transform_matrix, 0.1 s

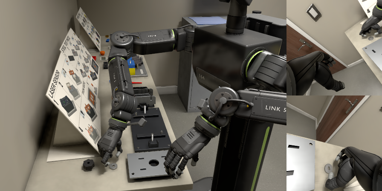R 549 25 25, 0 0 -100, 87 50 0, 23, tips 14 15 90, 13 64 91, 5 36 62, -8 34 56, -18 33 50. L 447 271 162, 0 0 -100, -100 8 0, 56, tips 13 -5 105, 17 -74 105, 3 -73 105, -10 -74 102, -23 -76 91. Base. Camera 777 691 644, -41 -79 -47, -89 46 0
right matrix: -0.502 0.865 -0.002 0.549 0.865 0.502 0.003 0.025 0.004 0.000 -1.000 0.025; gripper: 0.023; thumb: 0.014 0.015 0.090; index: 0.013 0.064 0.091; middle: 0.005 0.036 0.062; ring: -0.008 0.034 0.056; little: -0.018 0.033 0.050
left matrix: -0.083 -0.997 -0.002 0.447 -0.997 0.083 -0.005 0.271 0.005 0.002 -1.000 0.162; gripper: 0.056; thumb: 0.013 -0.005 0.105; index: 0.017 -0.074 0.105; middle: 0.003 -0.073 0.105; ring: -0.010 -0.074 0.102; little: -0.023 -0.076 0.091
base: 0.000 0.000 0.000

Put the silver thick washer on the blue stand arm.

right matrix: -0.502 0.865 -0.001 0.550 0.865 0.502 0.004 0.023 0.004 0.001 -1.000 0.014; thumb: 0.013 0.014 0.091; index: 0.013 0.064 0.092; middle: 0.004 0.036 0.062; ring: -0.008 0.034 0.055; little: -0.018 0.033 0.051
left matrix: -0.083 -0.997 -0.002 0.447 -0.997 0.083 -0.004 0.271 0.004 0.002 -1.000 0.162; index: 0.017 -0.073 0.105; little: -0.023 -0.076 0.092
